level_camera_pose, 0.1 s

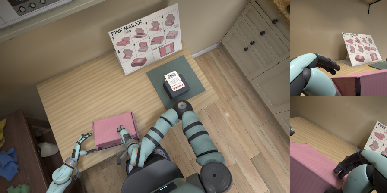R -128 935 51, -33 94 5, -27 -14 95, 34, tips 12 16 105, 18 63 106, 3 62 106. L -278 951 16, 72 55 41, 26 34 -91, 73, tips 13 3 105, 18 -82 106, 4 -82 105. Base. Camera 1940, 0 96 27, 100 0 0
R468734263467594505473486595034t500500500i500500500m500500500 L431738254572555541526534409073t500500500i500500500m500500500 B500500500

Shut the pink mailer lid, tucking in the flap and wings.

R468735263466594508474483595019t500509499m500495499
